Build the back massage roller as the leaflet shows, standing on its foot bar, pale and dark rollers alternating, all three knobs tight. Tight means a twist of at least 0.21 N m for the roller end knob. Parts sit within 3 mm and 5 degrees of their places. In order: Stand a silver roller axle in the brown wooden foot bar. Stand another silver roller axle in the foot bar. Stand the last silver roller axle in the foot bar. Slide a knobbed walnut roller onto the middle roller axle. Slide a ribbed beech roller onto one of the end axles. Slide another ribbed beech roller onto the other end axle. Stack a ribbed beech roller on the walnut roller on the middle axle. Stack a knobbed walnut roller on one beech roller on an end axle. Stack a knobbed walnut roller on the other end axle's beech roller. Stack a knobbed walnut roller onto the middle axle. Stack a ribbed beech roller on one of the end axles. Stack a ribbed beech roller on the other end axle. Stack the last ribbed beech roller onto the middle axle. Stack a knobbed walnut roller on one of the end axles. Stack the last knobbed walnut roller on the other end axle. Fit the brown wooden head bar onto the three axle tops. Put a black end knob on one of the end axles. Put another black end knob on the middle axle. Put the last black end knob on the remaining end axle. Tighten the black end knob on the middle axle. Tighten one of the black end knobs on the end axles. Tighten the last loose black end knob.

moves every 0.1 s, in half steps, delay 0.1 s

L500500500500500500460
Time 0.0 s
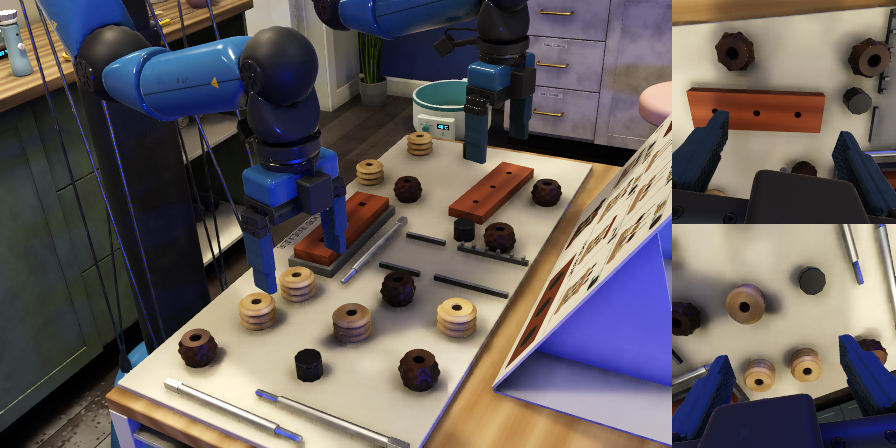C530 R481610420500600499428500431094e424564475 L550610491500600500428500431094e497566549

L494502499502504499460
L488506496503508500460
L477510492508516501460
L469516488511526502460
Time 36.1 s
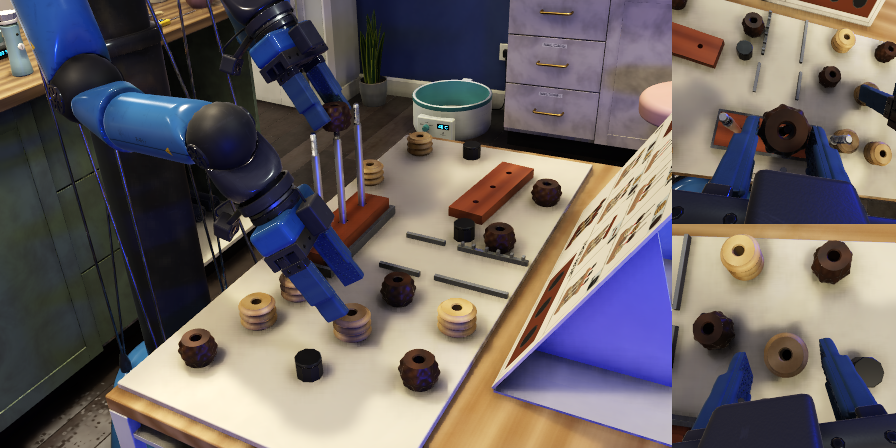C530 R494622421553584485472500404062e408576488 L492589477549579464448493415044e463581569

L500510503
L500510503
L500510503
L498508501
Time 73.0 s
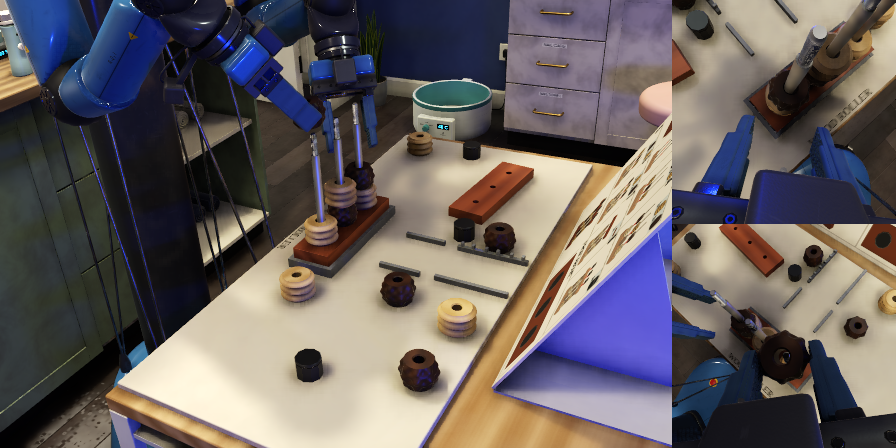C530 R484582463560577520533498406044e401580498 L497610499509584447401500484052e457582599

hold
R501504502
R501506502
R501508502
R503510500
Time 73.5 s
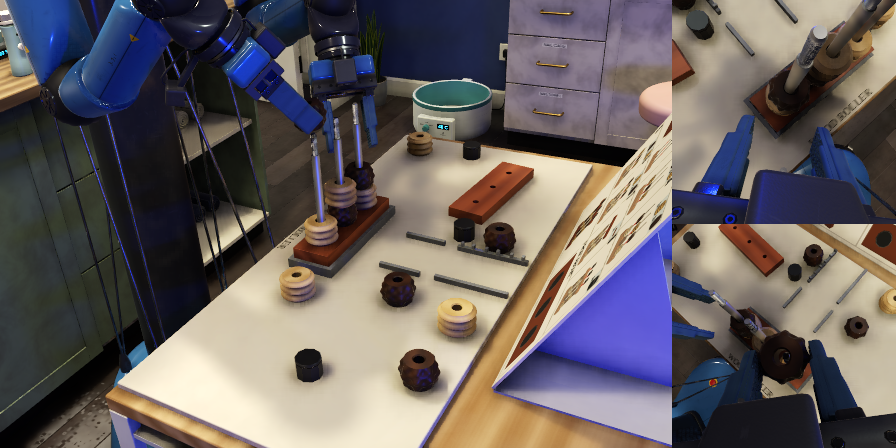C530 R485583464560577519533498406044e400580498 L497610499509584447401500484052e457582599

R501510502
R501508502
R500508500
R500510500
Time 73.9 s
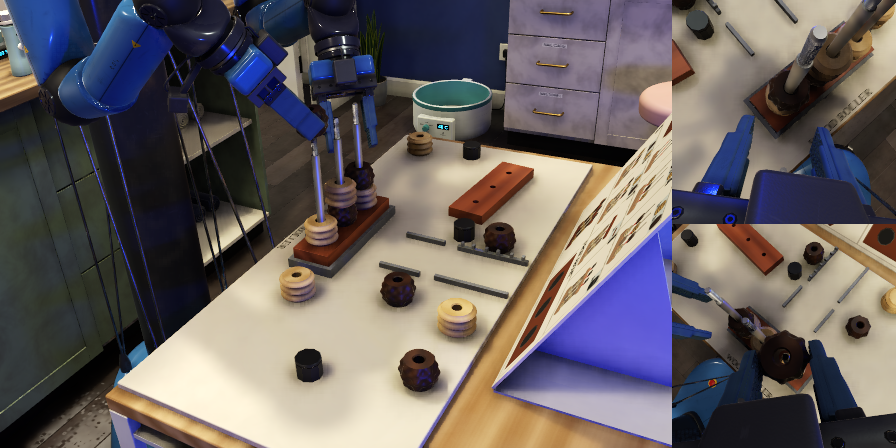C530 R485585464560577519533498406044e400580499 L497610499509584447401500484052e457582599

R500510500
R500508500
R500508500
R497510500
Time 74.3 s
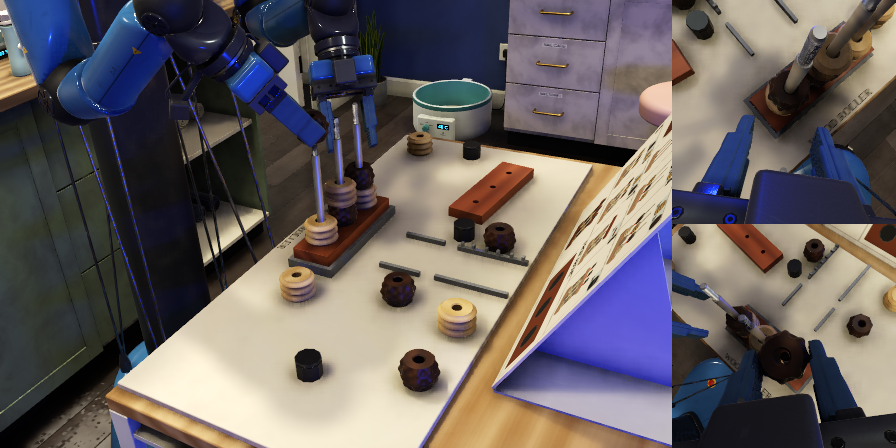C530 R485587464560577519533498406044e399581500 L497610499509584447401500484052e457582599

R496510501
R496510501
R496510498
R496508498
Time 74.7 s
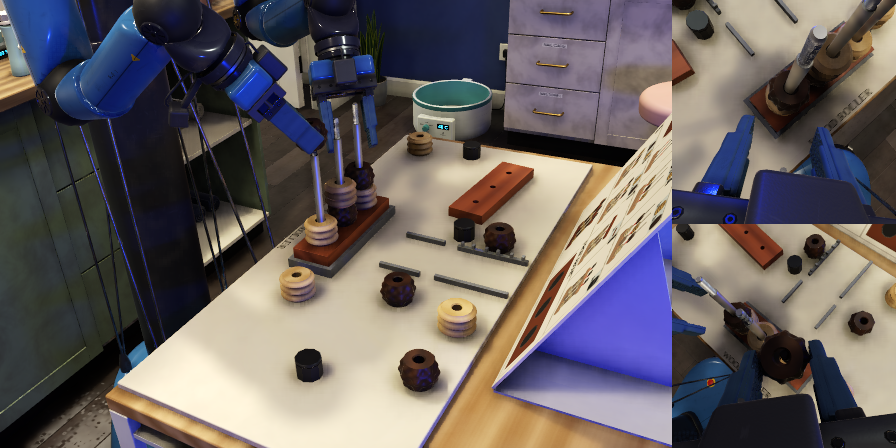C530 R484589464560577519533498406044e398581501 L497610499509584447401500484052e457582599

R497506500
R499508498
R499508498
R500510500
